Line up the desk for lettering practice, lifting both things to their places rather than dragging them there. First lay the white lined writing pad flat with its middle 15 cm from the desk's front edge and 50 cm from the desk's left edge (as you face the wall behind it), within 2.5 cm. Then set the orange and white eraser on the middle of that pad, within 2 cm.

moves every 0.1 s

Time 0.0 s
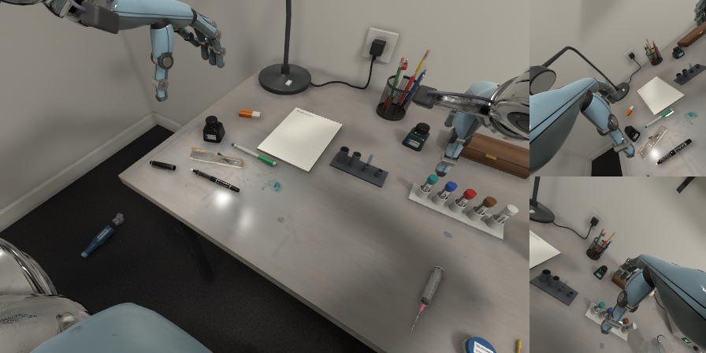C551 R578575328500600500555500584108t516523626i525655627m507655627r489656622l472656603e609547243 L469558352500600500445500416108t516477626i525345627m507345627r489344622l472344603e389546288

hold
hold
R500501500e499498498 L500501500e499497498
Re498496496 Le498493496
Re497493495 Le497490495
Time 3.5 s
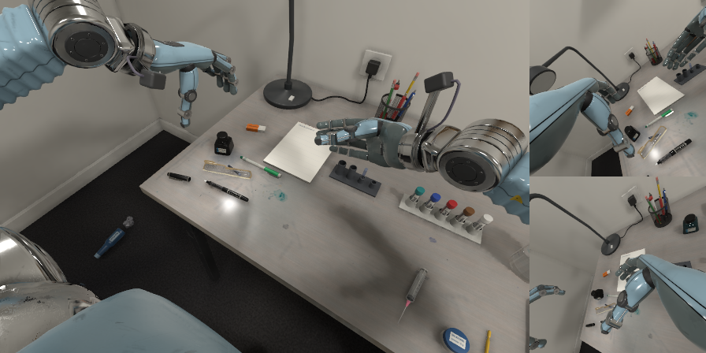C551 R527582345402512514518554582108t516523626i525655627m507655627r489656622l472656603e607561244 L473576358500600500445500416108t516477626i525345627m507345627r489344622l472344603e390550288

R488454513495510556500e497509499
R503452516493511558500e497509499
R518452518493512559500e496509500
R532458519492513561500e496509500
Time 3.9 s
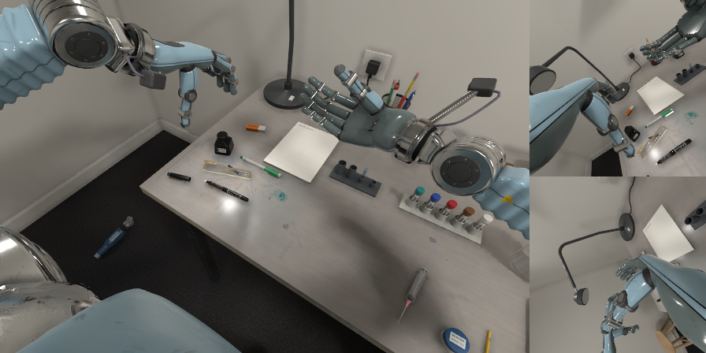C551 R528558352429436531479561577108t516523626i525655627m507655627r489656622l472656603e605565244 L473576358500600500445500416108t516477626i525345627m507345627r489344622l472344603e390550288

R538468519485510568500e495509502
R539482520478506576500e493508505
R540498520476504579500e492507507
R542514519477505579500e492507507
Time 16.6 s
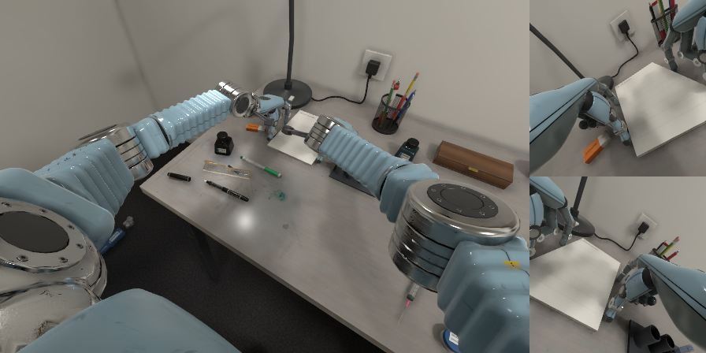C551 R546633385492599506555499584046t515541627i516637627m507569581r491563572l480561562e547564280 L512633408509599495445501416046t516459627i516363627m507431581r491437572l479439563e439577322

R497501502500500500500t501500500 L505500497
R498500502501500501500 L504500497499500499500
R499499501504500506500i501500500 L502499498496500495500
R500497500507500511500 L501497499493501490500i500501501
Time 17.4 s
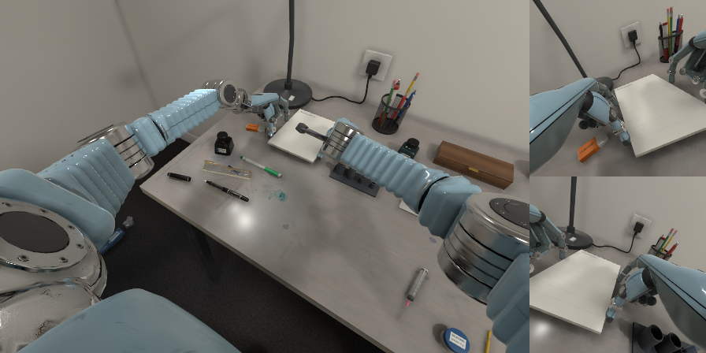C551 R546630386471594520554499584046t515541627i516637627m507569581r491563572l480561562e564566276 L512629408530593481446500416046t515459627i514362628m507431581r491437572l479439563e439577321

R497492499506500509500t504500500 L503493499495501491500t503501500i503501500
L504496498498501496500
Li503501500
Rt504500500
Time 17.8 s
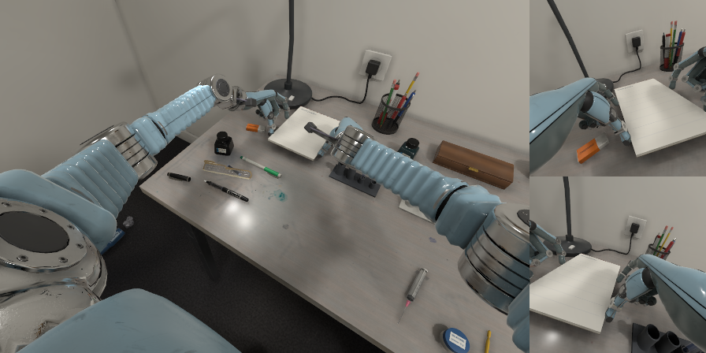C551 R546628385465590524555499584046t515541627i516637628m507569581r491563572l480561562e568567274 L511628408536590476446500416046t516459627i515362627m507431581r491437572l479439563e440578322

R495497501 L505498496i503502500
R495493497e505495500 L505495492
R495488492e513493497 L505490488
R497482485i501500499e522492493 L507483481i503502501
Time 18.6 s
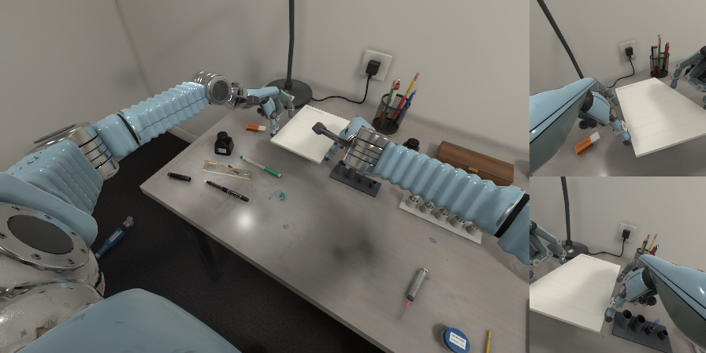C551 R548618373465590525555499584046t516541627i516638627m507569581r491563572l480561562e586563266 L513618396536590477446500416046t516459627i517363627m507431581r491437572l479439563e425574317

R502486455e532495476 L511488450
R502493454i502500501e528496475 L512494448
R501497453e524500473 L513497446i501502501
R500498452e522502472 L513499446
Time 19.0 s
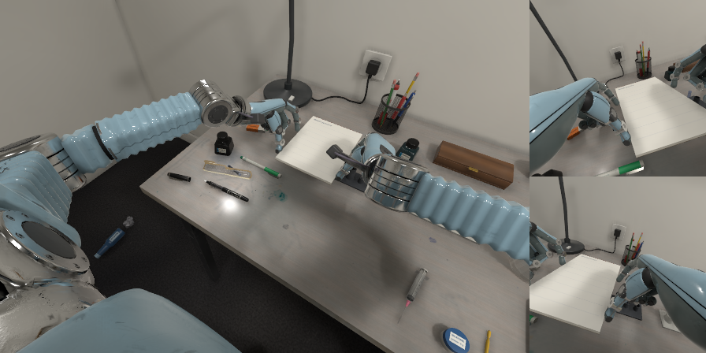C551 R551614350465590525555498583046t516541627i516638627m507569581r491563572l480561562e599562254 L516614373536591478446501416046t516459627i517363627m507431581r491437572l479439563e416574310

R500498453e520502472 L513499446
R500499453e519502471 L513499446t502500500
R500499453e517502470 L513499446
R500502453e515503469 L512501445
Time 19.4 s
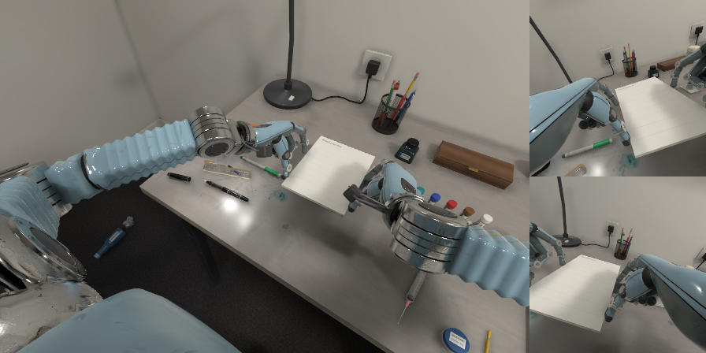C551 R554614329465590525555499583046t516541627i516638627m507569581r491563572l480561562e608562240 L519614352536591478446501416046t515460627i516363628m507431581r491437572l479439563e412581302

R500506454i502499500e513504468 L511503446i502501500
R500510458 L511509450t503500500
R500513463t504499500 L511513455
R499516469i502499501 L510516462
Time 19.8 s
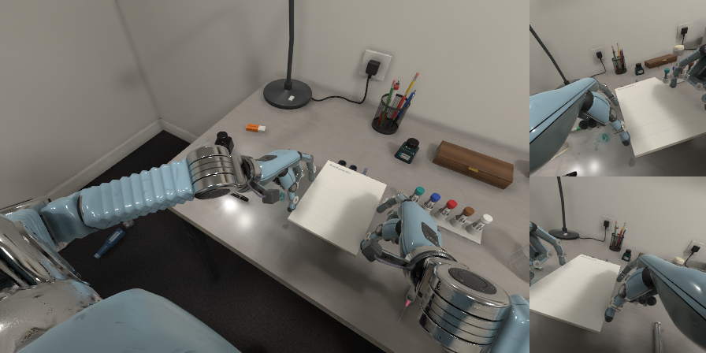C551 R556618311465591524555499583046t516541627i516638627m507569581r491563572l480561562e613565226 L521618333536591478446501416046t515459627i516363627m507431581r491437572l479439563e412590292

R497517475 L509516469t504501500
R496516481i502499501e500509485 L508516475
R496514486t503499500e499507489 L506514479i503502501
R495511490e498506492 L506511484
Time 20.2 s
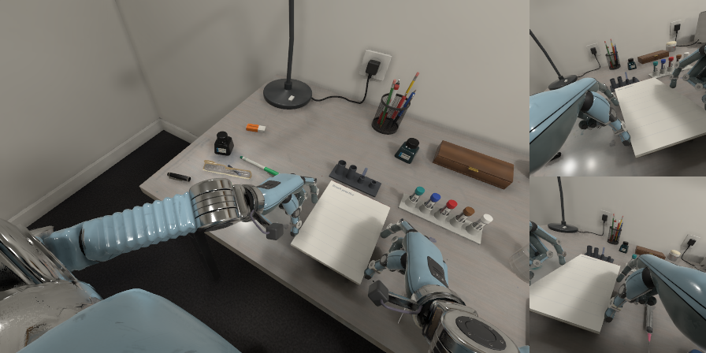C551 R558625301465591524555499583047t516540627i516637627m507569581r491563572l480561562e614568217 L523625324536590477446500416046t516459627i516363627m507431581r491437572l479439563e412595283

R494508494500500501500 L506508487500501499500
R493508498497500497500t503500500 L506508490503501503500
R493508501495499492500 L506508493505501508500
R493507503493499489500 L507507495507501510500
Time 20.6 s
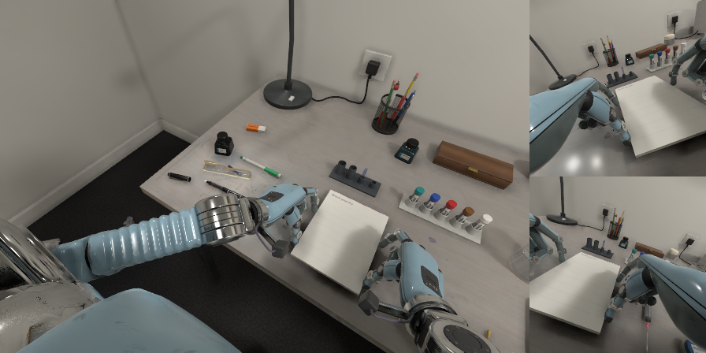C551 R558630299469593521555499583047t516540627i516637628m507569581r491563572l480561562e612571219 L523630322531593480446500416046t516460627i516363628m507431581r491437572l479439563e415599281

R492506503493499489500 L507505495507501510500
R492504503493500490500e489506529 L506504495507501510500i502501500
R493503503493500491500t504501500 L505503496506501510500
R495502503495499494500 L505502496503500506500
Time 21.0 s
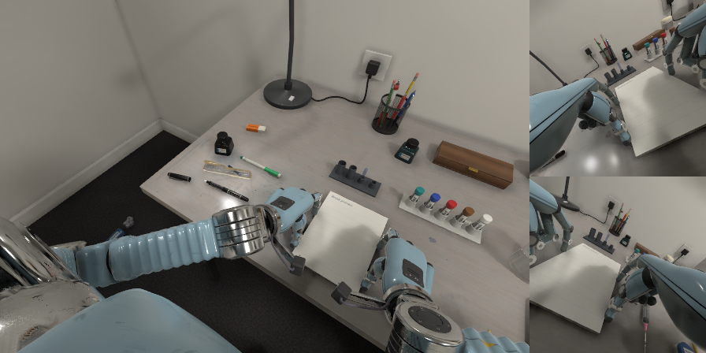C551 R557632299488599510555499583046t516540627i517637627m507569581r491563572l480561562e608573229 L523632321514599492445501416046t516460627i518363627m507431581r491437572l479439563e422602283

hold
Ri500499500 Li500500501
hold
R497501501t503497500i500502501 L503501498t504503500i500498500
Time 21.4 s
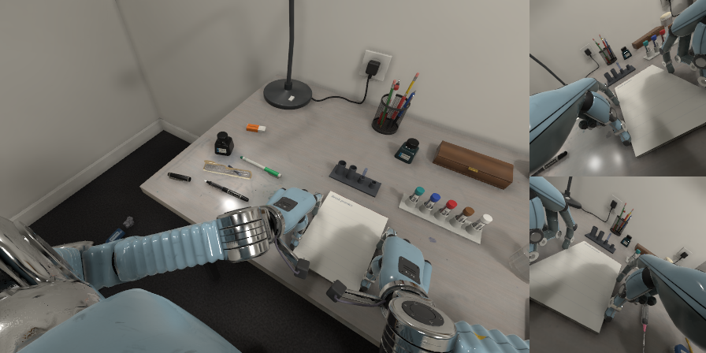C551 R557632299490599508554499584046t516541627i516637627m507569581r491563572l480561562e608573231 L523632321512599494445501416046t516460627i517363628m507431581r491437572l479439563e423603283

R501500498500501500500 L499500500500500501500i500497500
R505498496499501500500t503496500i501503501 L495499503t504503500e496495506
R505493496 L495493503t502502500
R504486498500501499500t499499500i499500499 L496487504t499501500i499500500
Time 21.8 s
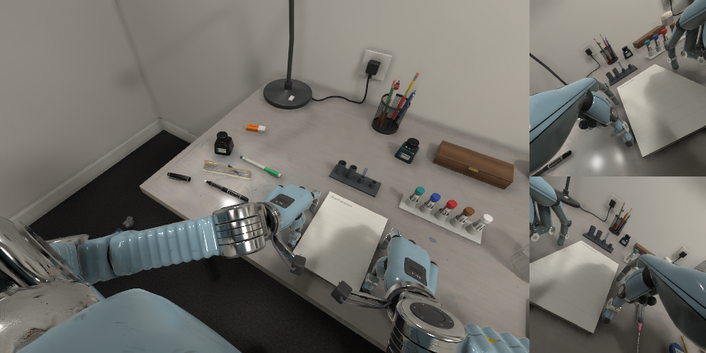C551 R559630298490599507555499584051t519537627i517640628m507569581r491563572l480561562e609571229 L522630322511599494445501416051t520463627i517360628m507431581r491437572l479439563e421601285

R506480498504501498500t497501500 L495481509503498498500t497500500
R510475497508501497500e507489492 L491478518506497496500t497499500
R516478497508501497500e510485488 L488482529506496497500
R519483500505500498500 L487488540504495499500
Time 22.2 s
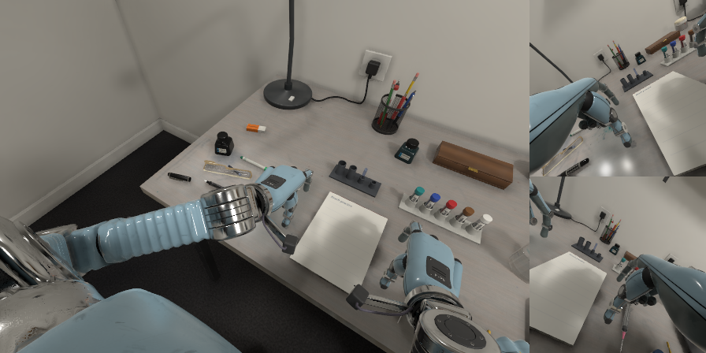C551 R564621298494598517555489582050t516538627i516640627m507569581r491563572l480561562e612567227 L518623333515599501449509414050t517462627i516360628m507431581r491437572l479439563e418598287

R521488502503500498500 L486493547502495501500
R521489502503500499500 L484495549502495502500
R521490502503499499500 L484496549502494502500
R521489501503499499500 L486496548502494502500
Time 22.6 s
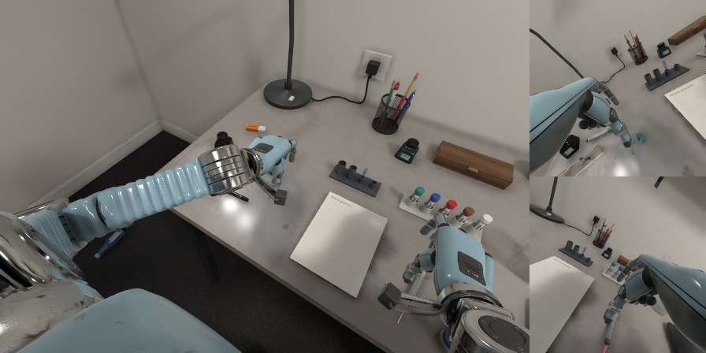C551 R574616299496598521554485583050t516538627i516640627m507569581r491563572l480561562e616560219 L511620354512599504456509411050t516462627i516360628m507431581r491437572l479439563e417592295

R522489501503500499500 L486496547502494502500e502488518
R522490501503500499500 L486497547502494502500
R521490501503500499500 L486497548502495502500
R521489501503500499500e504482485 L485497548502495502500
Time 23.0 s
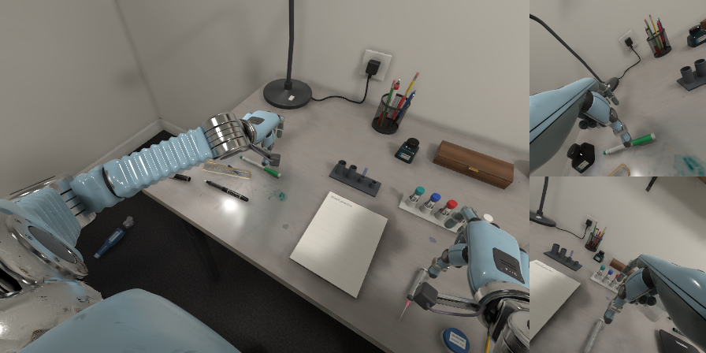C551 R583611299497597525554480582050t516538627i516640627m507569581r491563572l480561562e619552211 L505619375509599507463510408050t516462627i516360628m507431581r491437572l479439563e418587302

R521490502503500499500e503482486 L484497547503494502500
R521491502503500499500 L484497547503495502500
R519491500502500499500 L485498544502495502500
R516492500502500499500 L486499541502496502500
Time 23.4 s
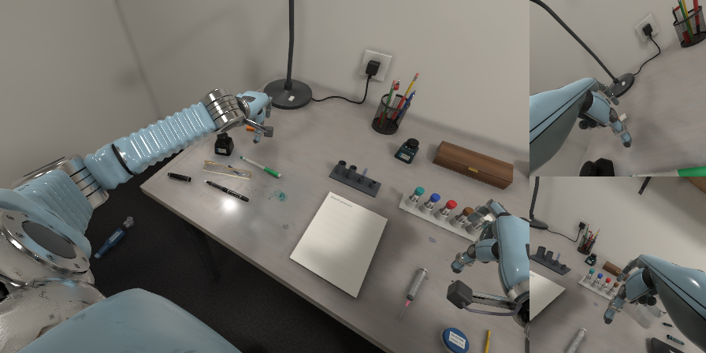C551 R592608300499596528553477581050t516538627i516640627m507569581r491563572l480561562e620546205 L498618395505599510470511405050t516462627i516360628m507431581r491437572l479439563e422583309

R513493501502500499500 L488499536502497501500
R511494501502500499500 L490499531501497501500
R509495501 L493500525501497501500
R507497500 L496500518
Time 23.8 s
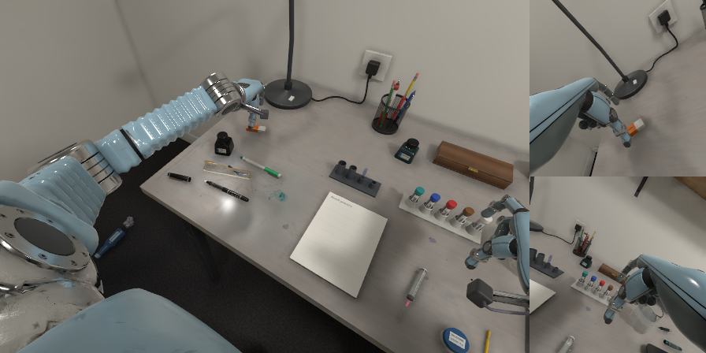C551 R596605301500595530553474581050t516538627i516640627m507569581r491563572l480561562e620543201 L494618409504599511473511404050t516462627i516360628m507431581r491437572l479439563e427580314

L498501509
hold
hold
R500500500
hold
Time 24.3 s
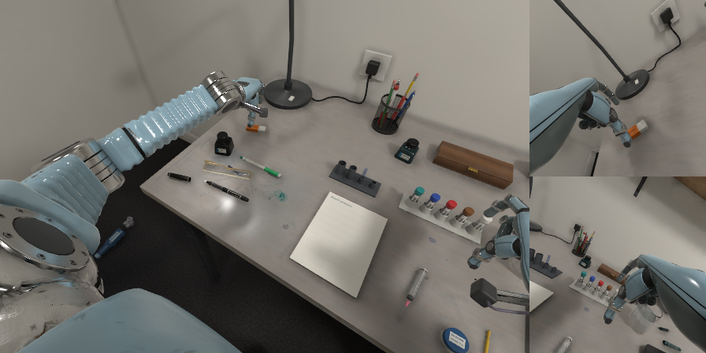C551 R597605301500595530553474581050t516538627i516640627m507569581r491563572l480561562e620542201 L494618410504599511473512404050t516462627i516360628m507431581r491437572l479439563e428580315

hold
L501510500496500502500t500489501i500511500
L502521500492500503500
L502526500492499502500t500489500i500511500
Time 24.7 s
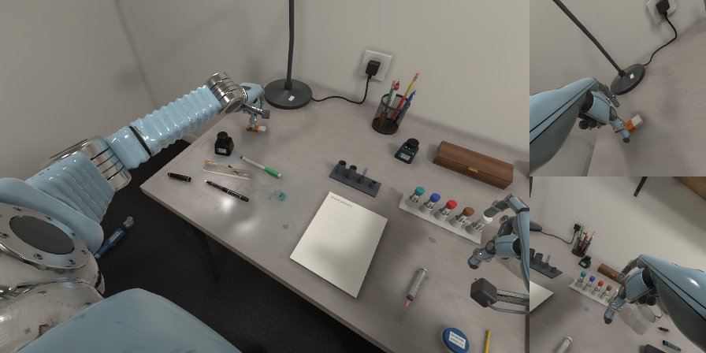C551 R597605301500595530553474581050t516538627i516640627m507569581r491563572l480561562e620542201 L494623410501600505473506404038t517454628i516369628m507431581r491437572l479439563e430580316

L502525500495499502500t500490500i500512500
L501521499498500501500t499489499i500505500m500501500
L500515499t499496500i500505500
L500508499t499496500
